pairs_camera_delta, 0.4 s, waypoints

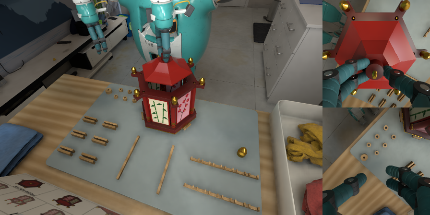R -232 -229 622, 8 69 72, 50 60 -63, 30, tips 0 -24 145, 12 23 146, -12 23 147. L 12 -165 513, 7 67 74, 13 73 -67, 17, tips 0 17 145, 12 -18 147, -12 -17 146. Base. Camera 1340, -7 -67 -74

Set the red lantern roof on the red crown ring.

R: position x=+0 y=+0 z=+0 thumb thumb_x=+0 thumb_y=+1 thumb_z=+0 index index_x=+0 index_y=+0 index_z=+0 middle middle_x=+0 middle_y=+1 middle_z=+0 | L: position x=+0 y=+7 z=+8 rotation rx=+0.7 ry=+0.4 rz=-0.4 grip=-15 thumb thumb_x=+0 thumb_y=-20 thumb_z=-9 index index_x=+0 index_y=+17 index_z=-6 middle middle_x=+0 middle_y=+15 middle_z=-6 | base forward=+0 left=+0 turn_left=+0.0
